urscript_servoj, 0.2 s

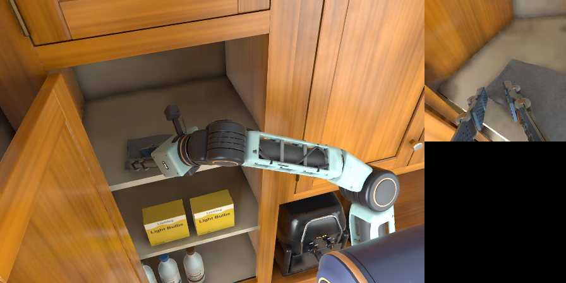R joints 12 28 110 72 -69 69 -136, 398 468 1581, 63 60 -50, 67 -74 -4, 33. Torso joints 445. Camera -175 399 2070, 76 -14 -64, -24 -97 -7
servoj([0.2123, 0.4872, 1.9266, 1.2571, -1.2030, 1.2073, -2.3680])
rq_move(194)
set_torso([0.445])

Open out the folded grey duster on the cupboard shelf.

servoj([0.2236, 0.4901, 1.9321, 1.2739, -1.2047, 1.1994, -2.3593])
